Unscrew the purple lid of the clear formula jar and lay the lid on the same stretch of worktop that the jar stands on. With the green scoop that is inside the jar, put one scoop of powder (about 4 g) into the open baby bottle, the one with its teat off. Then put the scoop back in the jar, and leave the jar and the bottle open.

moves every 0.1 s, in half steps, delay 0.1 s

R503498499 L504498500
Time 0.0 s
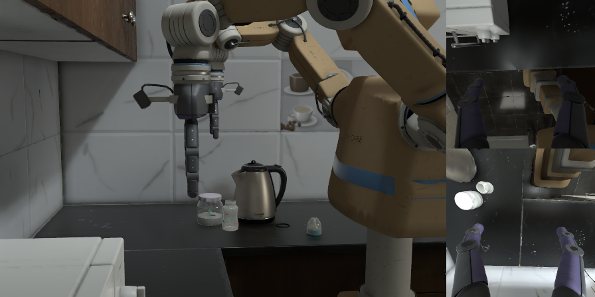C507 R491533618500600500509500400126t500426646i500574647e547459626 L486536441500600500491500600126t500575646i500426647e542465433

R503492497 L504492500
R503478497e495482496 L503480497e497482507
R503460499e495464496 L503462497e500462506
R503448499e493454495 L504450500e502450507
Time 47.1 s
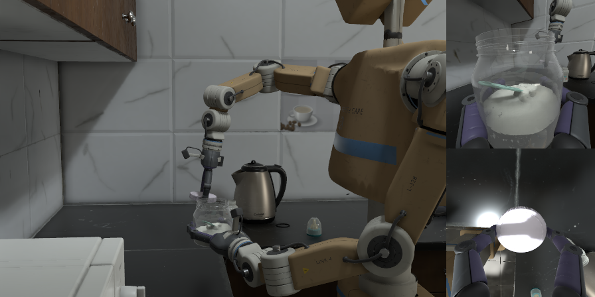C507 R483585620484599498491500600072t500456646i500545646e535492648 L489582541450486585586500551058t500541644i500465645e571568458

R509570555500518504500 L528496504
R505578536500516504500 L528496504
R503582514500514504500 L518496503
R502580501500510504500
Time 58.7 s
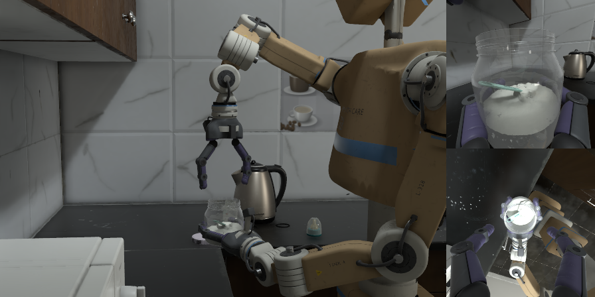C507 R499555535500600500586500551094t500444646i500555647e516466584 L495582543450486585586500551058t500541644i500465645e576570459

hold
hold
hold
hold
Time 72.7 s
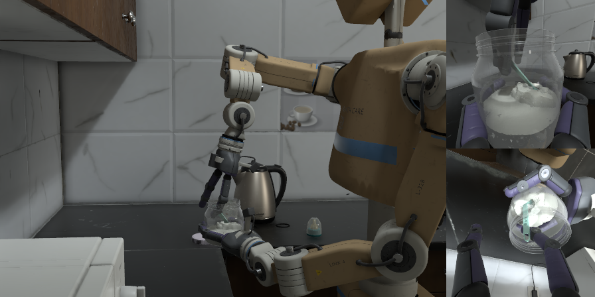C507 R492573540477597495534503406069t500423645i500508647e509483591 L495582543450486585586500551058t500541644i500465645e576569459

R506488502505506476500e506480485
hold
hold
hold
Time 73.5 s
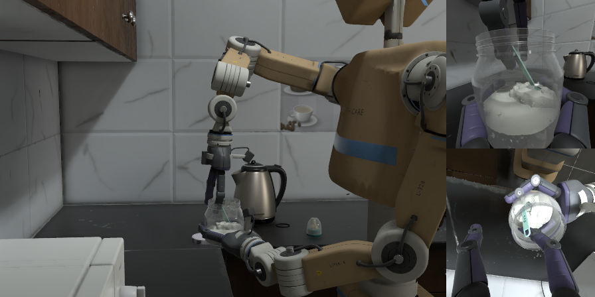C507 R493571540494600499527501404069t500423645i500508647e511479588 L495582543450486585586500551058t500541644i500465645e576570459

R504496500
hold
hold
hold
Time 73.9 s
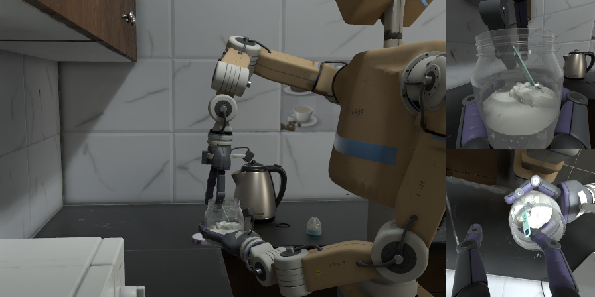C507 R494571540493600499527501404069t500423645i500508647e511479588 L495582543450486585586500551058t500541644i500465645e576570459

hold
hold
hold
hold
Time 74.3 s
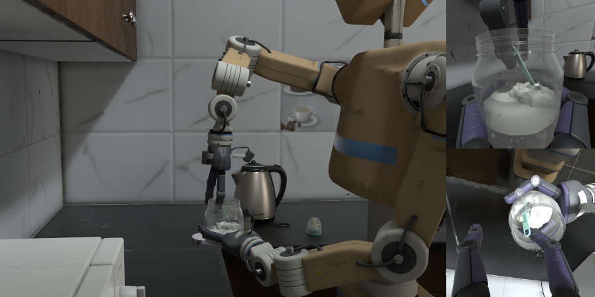C507 R494571540493600499527501404069t500423645i500508647e511479588 L495582543450486585586500551058t500541644i500465645e576570459

hold
hold
hold
hold
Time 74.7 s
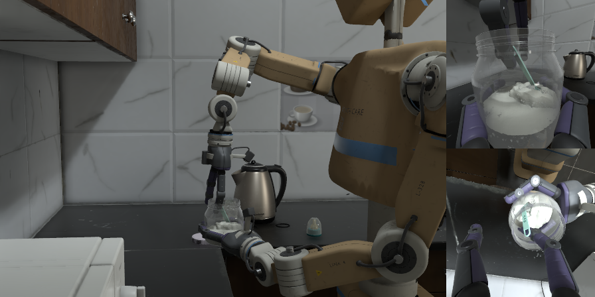C507 R494571540493600499527501404069t500423645i500508647e511479588 L495582543450486585586500551058t500541644i500465645e576570459

hold
hold
hold
hold
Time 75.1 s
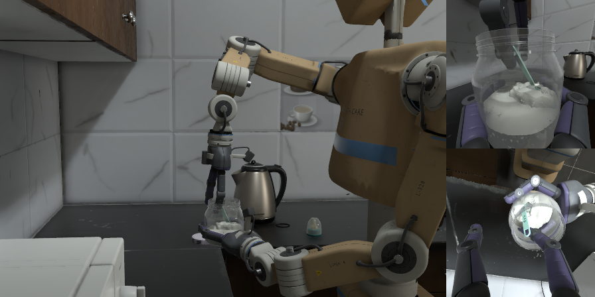C507 R494571540493600499527501404069t500423645i500508647e511479588 L495582543450486585586500551058t500541644i500465645e576570459

hold
hold
hold
hold
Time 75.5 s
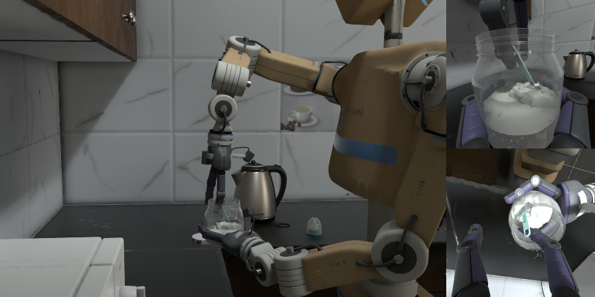C507 R494571540493600499527501404069t500423645i500508647e511479588 L495582543450486585586500551058t500541644i500465645e576570459

hold
hold
hold
hold
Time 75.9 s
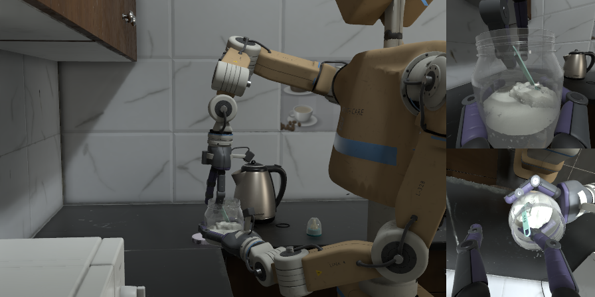C507 R494571540493600499527501404069t500423645i500508647e511479588 L495582543450486585586500551058t500541644i500465645e576570459

hold
hold
hold
hold
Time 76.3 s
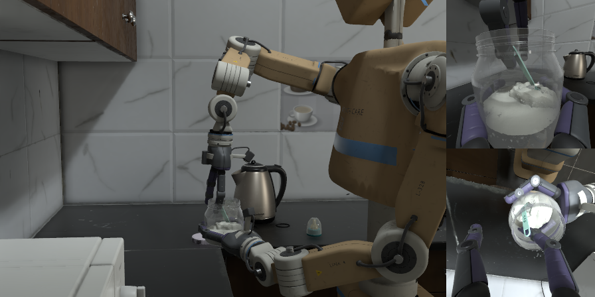C507 R494571540493600499527501404069t500423645i500508647e511479588 L495582543450486585586500551058t500541644i500465645e576570459

hold
hold
hold
hold
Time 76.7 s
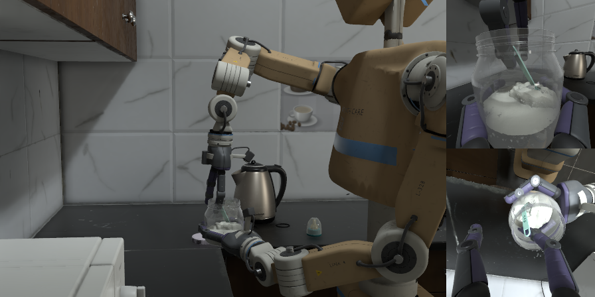C507 R494571540493600499527501404069t500423645i500508647e511479588 L495582543450486585586500551058t500541644i500465645e576570459

hold
hold
hold
hold
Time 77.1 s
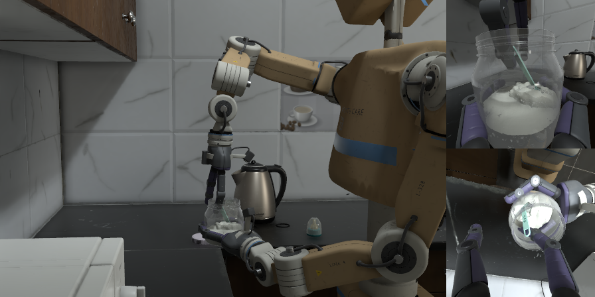C507 R494571540493600499527501404069t500423645i500508647e511479588 L495582543450486585586500551058t500541644i500465645e576570459

hold
hold
R503494503500518494500
R506490507500536489500
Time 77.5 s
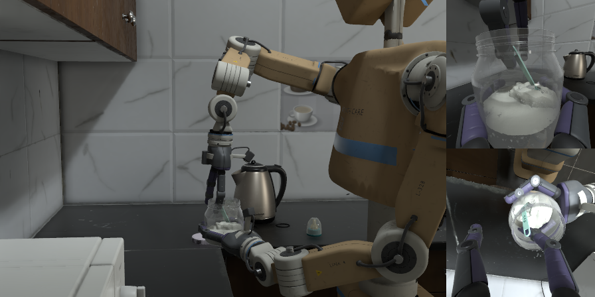C507 R494571540493600499527501404069t500423645i500508647e511479588 L495582543450486585586500551058t500541644i500465645e576570459

R509490510500544489500
R511490511500546494500e503488503
R512492509501546498500e504484501
R513490505500546500500
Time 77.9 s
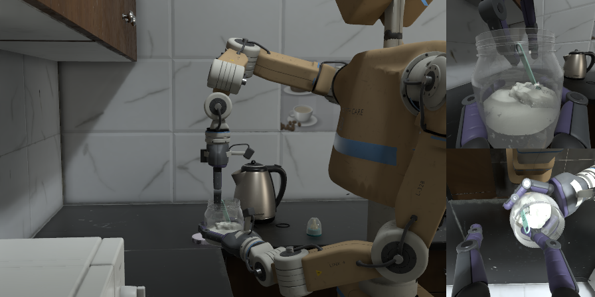C507 R495570542500600500498500400069t500423645i500508647e511479589 L495582543450486585586500551058t500541644i500465645e576570459

R516492504500544500500
R515492501500542500500e501496503
R516492498500536500500e504488495
R515492495500526500500e505488493
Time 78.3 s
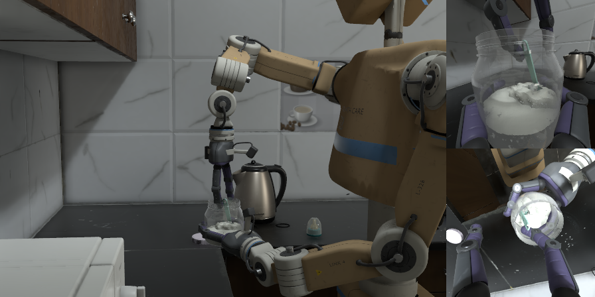C507 R497569543500600500466500406069t500423645i500508647e511478591 L495582543450486585586500551058t500541644i500465645e576569459

R505488498
R495482502500504500500
R490472503
R494468498
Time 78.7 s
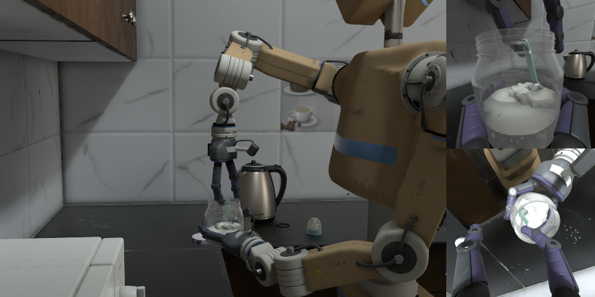C507 R498567543500600500455500411069t500423645i500508647e512475591 L495582543450486585586500551058t500541644i500465645e576570459

R502468488
R506472479
R508476473
R510482474e507484475
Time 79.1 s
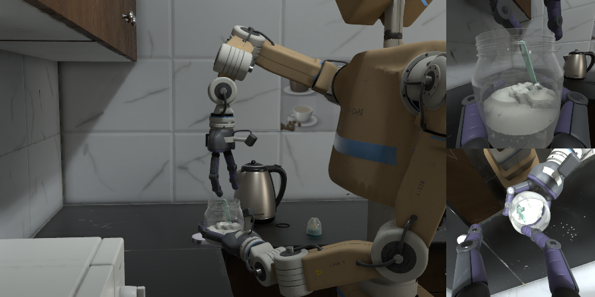C507 R497561541500600500455500411069t500423645i500508647e513472589 L495582543450486585586500551058t500541644i500465645e576570459

R507488481
hold
hold
hold
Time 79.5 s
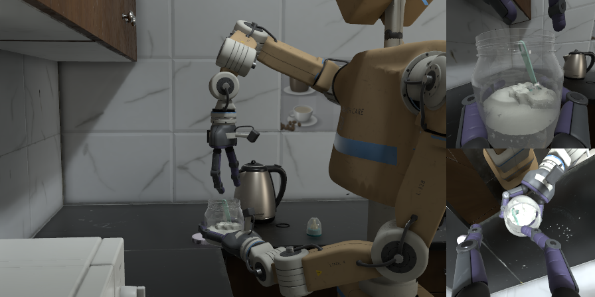C507 R498558537500600500455500411069t500423645i500508647e514470585 L495582543450485585586500551058t500541644i500465645e576570459

hold
hold
hold
hold
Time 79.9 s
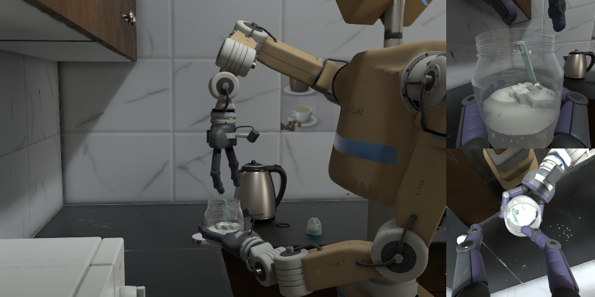C507 R498559537500600500455500411069t500423645i500508647e514470586 L495582543450486585586500551058t500541644i500465645e576570459

hold
hold
Rt500506500i500507500
Rt500518505
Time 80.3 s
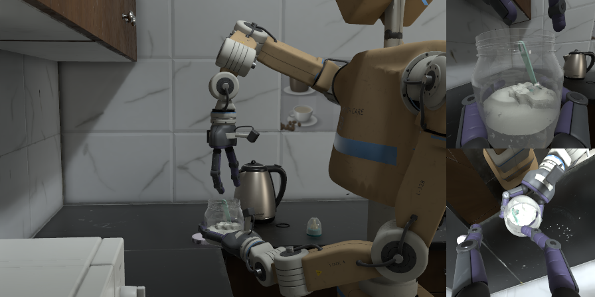C507 R498559537500600500455500411069t500423645i500508647e514470586 L495582543450486585586500551058t500541644i500465645e576570459

Rt500533508
Rt500533505
Rt500533501
Rt500524498
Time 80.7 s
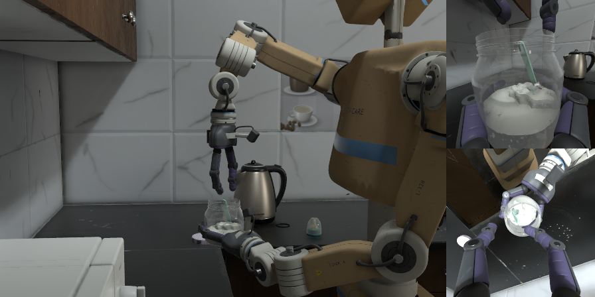C507 R498559537500600500455500411045t500453653i500514647e514470586 L495582543450486585586500551058t500541644i500465645e576570459

Rt500519496
Rt500514495
hold
hold
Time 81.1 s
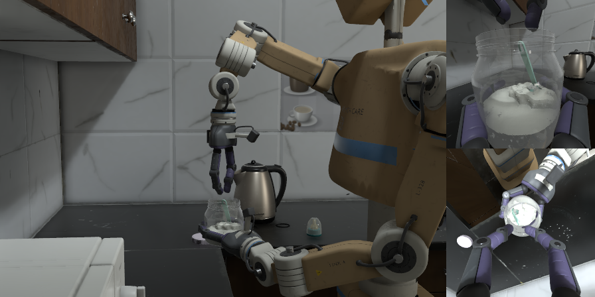C507 R498559537500600500455500411015t500483648i500515647e514470586 L495582543450486585586500551058t500541644i500465645e576570459

Rt500501499
hold
hold
hold
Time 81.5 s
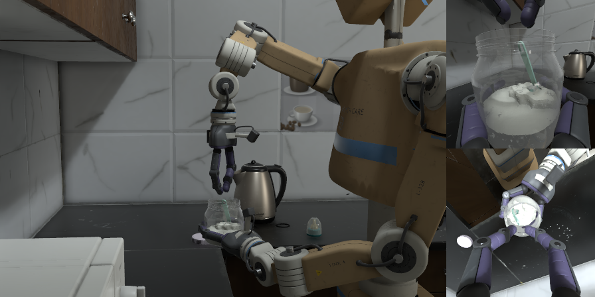C507 R498559537500600500455500411013t500485646i500515647e514470586 L495582543450486585586500551058t500541644i500465645e576570459

hold
hold
hold
hold
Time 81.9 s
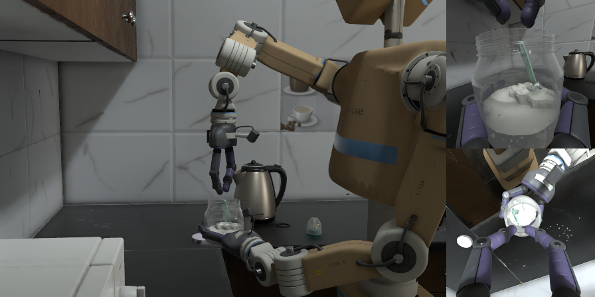C507 R498559537500600500455500411013t500485646i500515647e514470586 L495582543450486585586500551058t500541644i500465645e576570459

hold
hold
R504506501511502489500t500501500i500498500
R503514503521506478500i500499500e506508427
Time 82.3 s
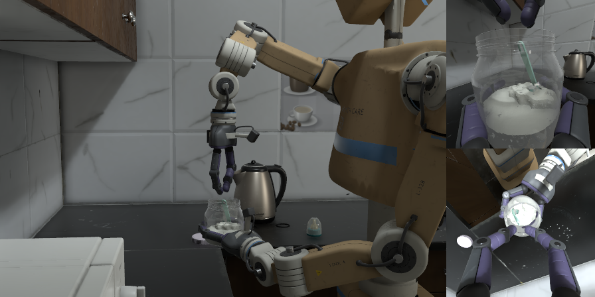C507 R498559537500600500455500411013t500485646i500515647e514470586 L495582543450486585586500551058t500541644i500465645e576570459

R503518499522506476500e513508417
R501518498518506481500
R504518501
R505516504503500497500
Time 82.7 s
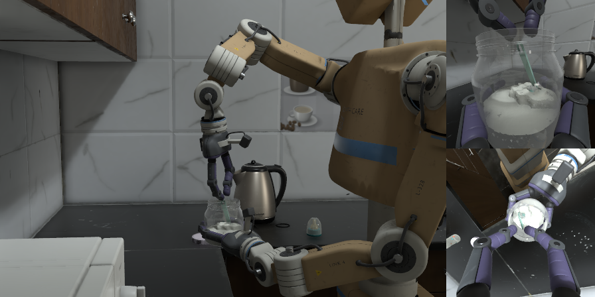C507 R498562538515598513453519414011t500486646i500514647e516472572 L495582543450485585586500551058t500541644i500465645e576569459

R506514507
R505514504
R504510501
hold
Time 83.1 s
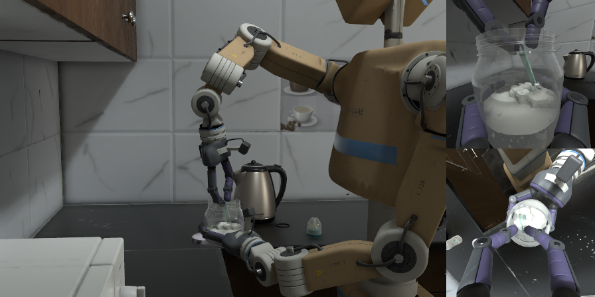C507 R499566538517597515454521414010t500487646i500514647e515475570 L495582543450486585586500551058t500541644i500465645e576570459

L501496498
Rt500498501
hold
Rt500497501
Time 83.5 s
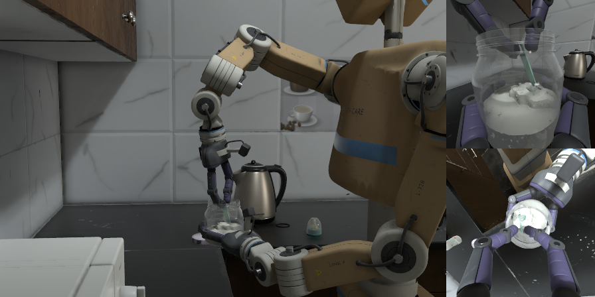C507 R499567538517597515454521414010t500488646i500514647e515475570 L495582543450486585586500551058t500541644i500465645e576569459

hold
Rt500496501
hold
hold
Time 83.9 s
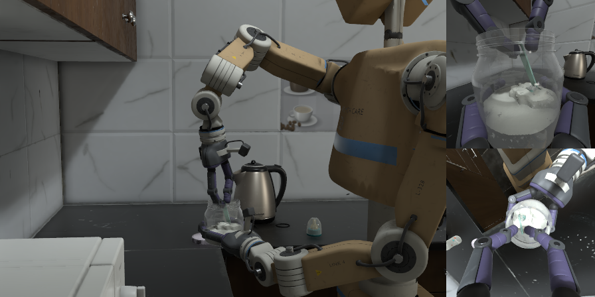C507 R499567538517597515454521414010t500487646i500514647e515475570 L494582543450486585586500551058t500541644i500466645e576569459

Rt500496501
hold
Rt500496501
Rt500495501
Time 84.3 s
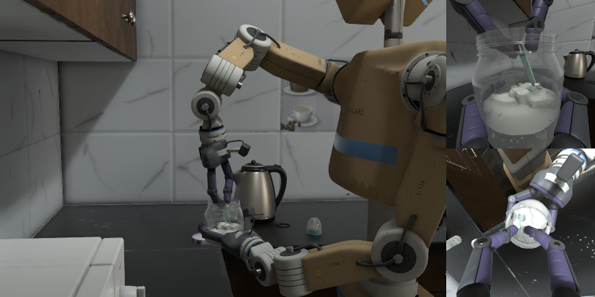C507 R499567538517597515454521414010t500487646i500514647e515475570 L495582543450486585586500551058t500541644i500466645e576569459

hold
hold
hold
hold
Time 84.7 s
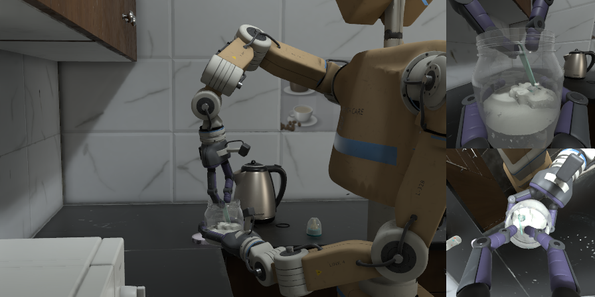C507 R499567538517597515454521414011t500486646i500514647e515475570 L495582543450486585586501551058t500541644i500466645e576569459

hold
Rt500496502
hold
hold
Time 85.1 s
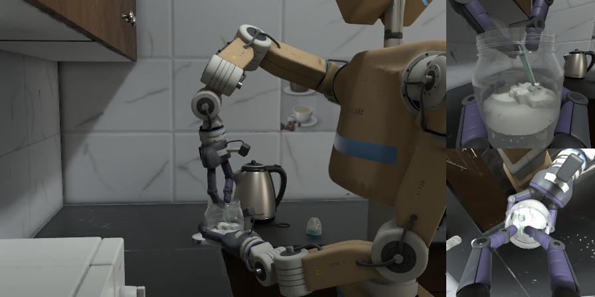C507 R499567538517597515454521414011t500486646i500514647e515475570 L495582543450486585586501551058t500541644i500466645e576569459

hold
hold
hold
hold
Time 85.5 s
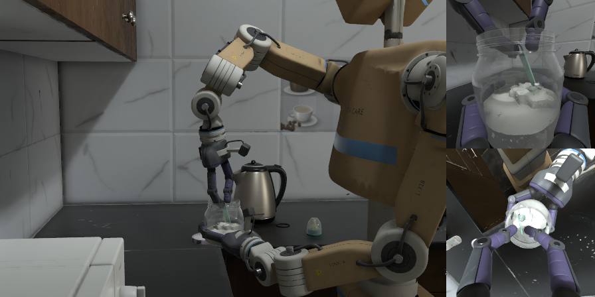C507 R499567538517597515454521414011t500486646i500514647e515475570 L495582543450486585586501551058t500541644i500466645e576570459

hold
hold
hold
hold
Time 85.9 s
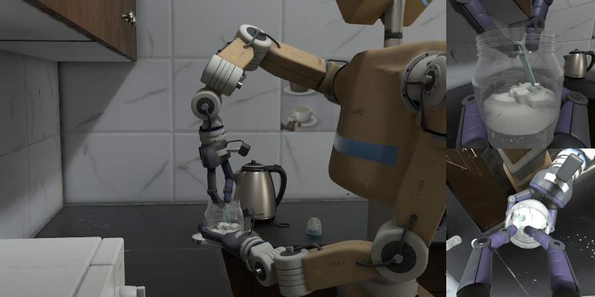C507 R499567538517597515454521414011t500486646i500514647e515475570 L495582543450486585586501551058t500541644i500466645e576570459

hold
hold
hold
Rt500496501
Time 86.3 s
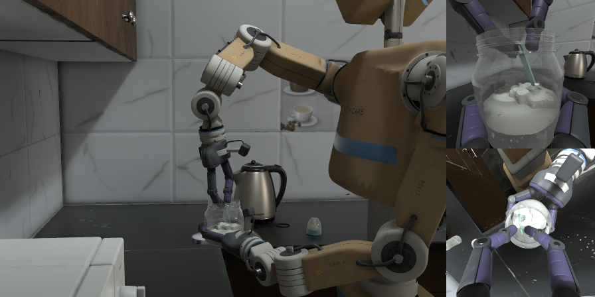C507 R499567538517597515454521414011t500486646i500514647e515475570 L495582543450486585586501551058t500541644i500466645e576570459

hold
hold
hold
hold
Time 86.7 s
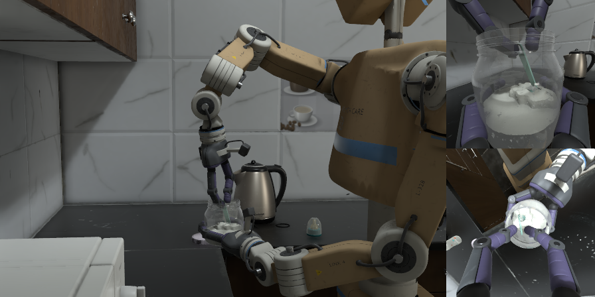C507 R499567538517597515454521414011t500486646i500514647e515475570 L495582543450486585586501551058t500541644i500466645e576569459

hold
hold
hold
hold
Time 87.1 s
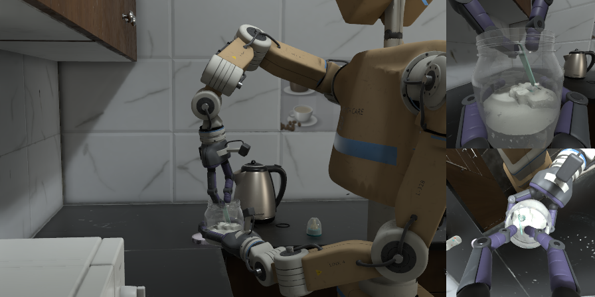C507 R499567538517597515454521414011t500486646i500514647e515475570 L495582543450486585586501551058t500541644i500466645e576569459

hold
hold
Rt500498501i500498500
R504500501t500504501i500495500
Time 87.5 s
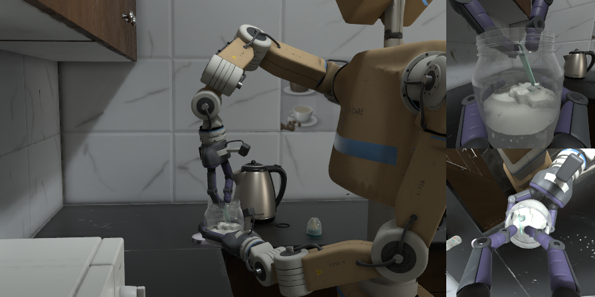C507 R499567538517597515454521414011t500486646i500514647e515475570 L495582543450486585586501551058t500541644i500466645e576569459

R504502501t500505500i500495500
R504502501t500505500i500494500
Rt500506500i500494500
Rt500506498i500492497
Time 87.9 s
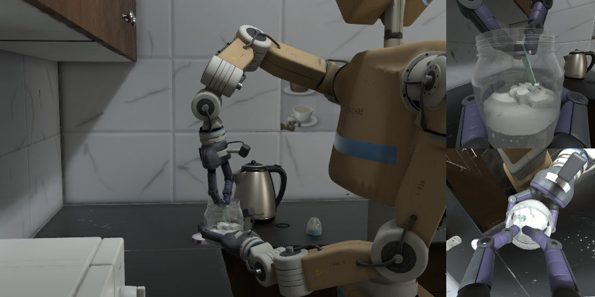C507 R499567538517597515453521414002t500491646i500509647e515475570 L494582543450486585586500551058t500541644i500465645e576569459

Rt500516491i500476486
Rt500525483i500463473
Rt500527481i500460469
Rt500527482
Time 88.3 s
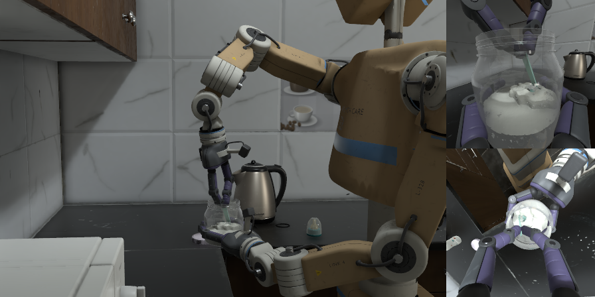C507 R499567538517597515454521414000t500494645i500507646e515475570 L494582543450486585586500551058t500541644i500465645e576569459

Rt500526483
hold
hold
hold
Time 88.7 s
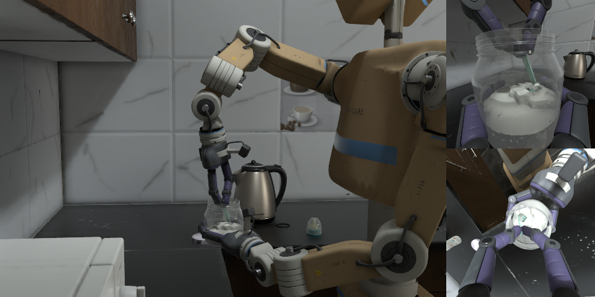C507 R499567538517597515454521414000t500495645i500507646e515475570 L494582543450486585586500551058t500541644i500465645e576569459

R504488500
R504478500
R503472499
R502474501
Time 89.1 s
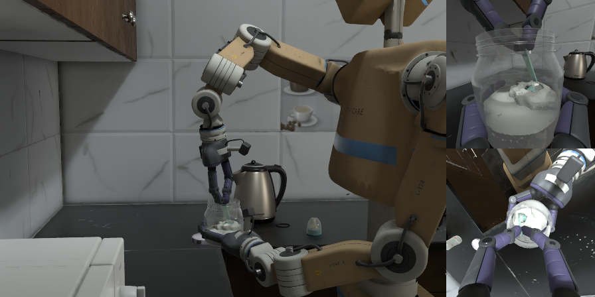C507 R499565538517598515454521414000t500495645i500507646e515474570 L494582543450486585586500551058t500541644i500465645e576569459

R502474501
R502476501
R503484499
hold
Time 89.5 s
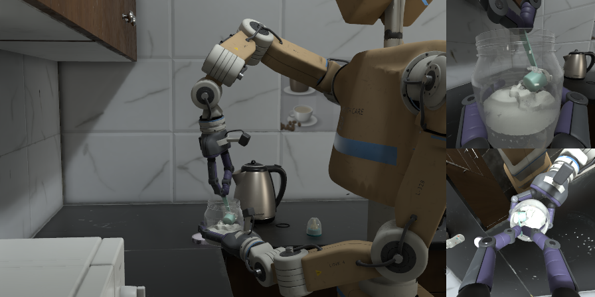C507 R498560538517598515453521414000t500495645i500507646e516471570 L494582543450486585586500551058t500541644i500465645e576569459

hold
hold
hold
hold
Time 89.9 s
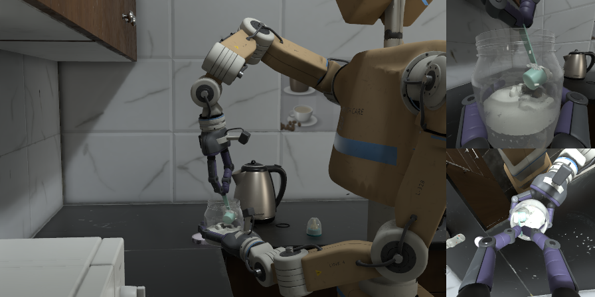C507 R498560538517597515453521414000t500495645i500507646e517471570 L494582543450486585586500551058t500541644i500465645e576569459

R503498503
hold
hold
hold
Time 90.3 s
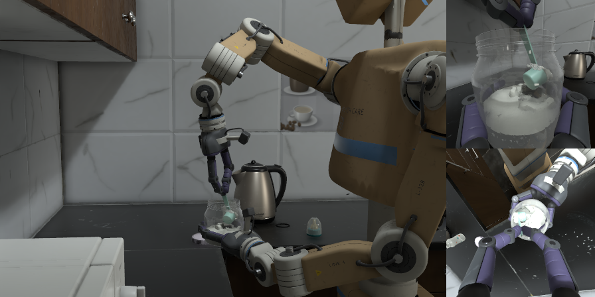C507 R498560538517597515454521414000t500495645i500507646e517471570 L494582543450486585586500551058t500541644i500465645e576569459

hold
hold
hold
hold
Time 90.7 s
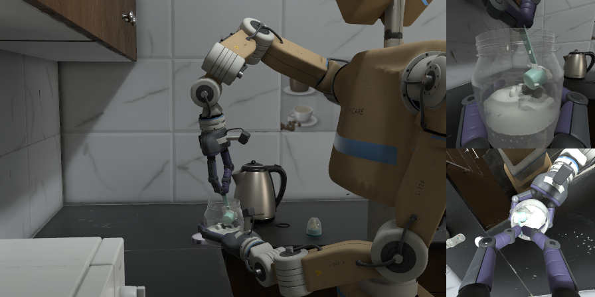C507 R498560538517597515454521414000t500495645i500507646e517471570 L494582543450486585586500551058t500541644i500465645e576569459

R509492504499500508500
R515488506496500516500
R516484508495500519500
R515484510494498517500
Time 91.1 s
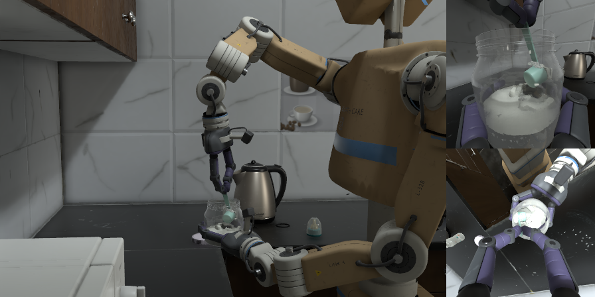C507 R499559539511598514453518414000t500495645i500507646e516469574 L494582543450485585586500551058t500541644i500465645e576569459

R512484509491498512500
R510482508491500507500
R508482507492500503500t500525484i500460469
R506482507492500503500
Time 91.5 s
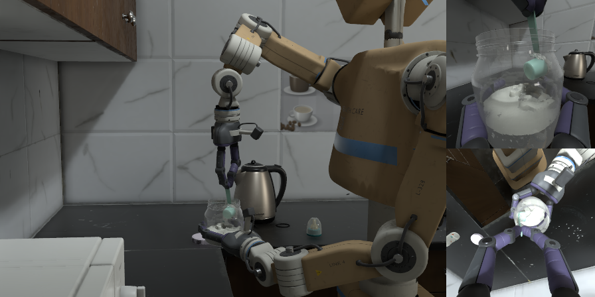C507 R501556540502600508452508413000t500495645i500507646e516466582 L495582543450486585586500551058t500541644i500465645e576569459

R504482501
R503482499
R501482498500500500500
R503482499
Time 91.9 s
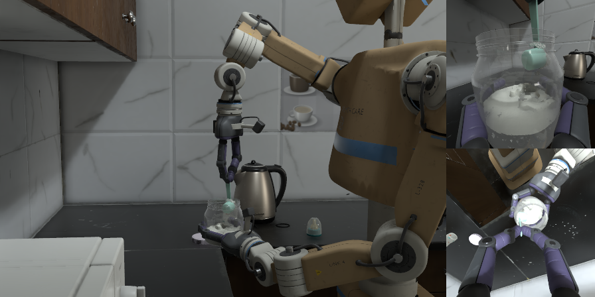C507 R501553541500600504452504413000t500495645i500507646e517464586 L494582543450486585586500551058t500541644i500465645e576569459

R503482499
R503482497e508486495
R500486494e509484487
R499488491503500499500e510488480
